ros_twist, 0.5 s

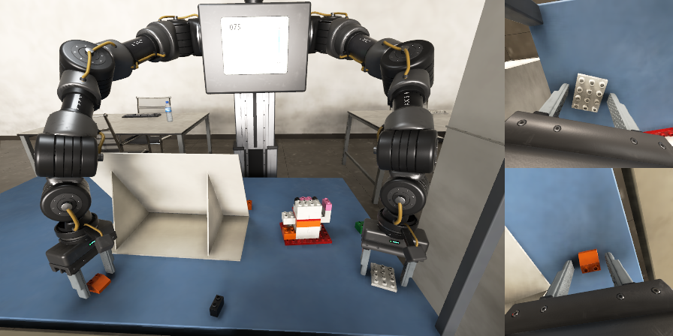R 607 -369 19, 0 -1 -100, 96 -28 0, 56. L 608 263 12, 0 0 -100, -42 -91 0, 69. Base. Camera 996 -26 436, -92 1 -38, 2 100 -2

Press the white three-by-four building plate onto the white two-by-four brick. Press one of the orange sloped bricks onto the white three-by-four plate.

right_twist: {linear: {x: 0.001, y: 0.000, z: -0.001}, angular: {x: 0.00, y: 0.00, z: 0.00}}
right_gripper: {position: 0.015}
left_twist: {linear: {x: 0.000, y: 0.000, z: 0.000}, angular: {x: 0.00, y: 0.00, z: 0.02}}
left_gripper: {position: 0.028}
cmd_vel: {linear: {x: 0.000, y: 0.000}, angular: {z: 0.000}}
